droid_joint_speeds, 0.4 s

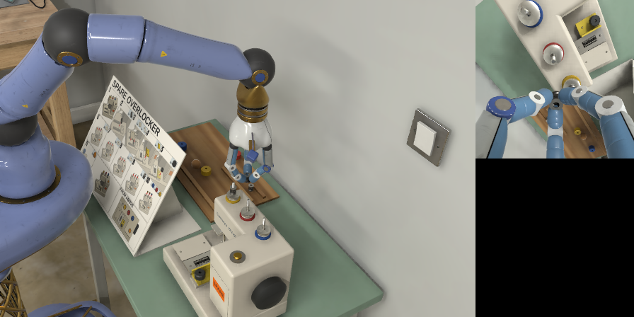R joints 82 38 47 83 -29 71 -138, 381 -399 296, 0 0 -100, -29 96 0, 9, tips 0 -11 147, 12 7 146, -11 7 146. Torso joints 571. Base. Camera -288 -1024 1037, 57 56 -61, 72 -69 4

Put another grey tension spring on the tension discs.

[0.08, 0.09, -0.06, -0.05, -0.04, -0.05, -0.14, 1.00, 0.000, 0.000, 0.000, -0.002, 0.001, -0.003, 0.000, 0.000, 0.000, 0.000, 0.000, 0.000, 0.000]
